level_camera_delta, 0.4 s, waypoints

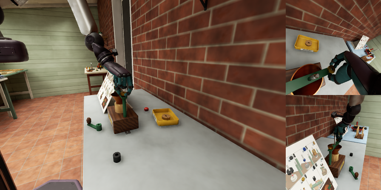R -88 158 537, -1 100 -1, 92 0 -38, 24, tips 15 27 125, 25 67 126, 6 65 125, -10 40 66, -21 39 60. Base. Camera 348, 0 31 95, 100 2 0

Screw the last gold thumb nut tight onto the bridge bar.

R501499501501497499483t502515496i498489497m500493497r500500498l500500498 B500500500
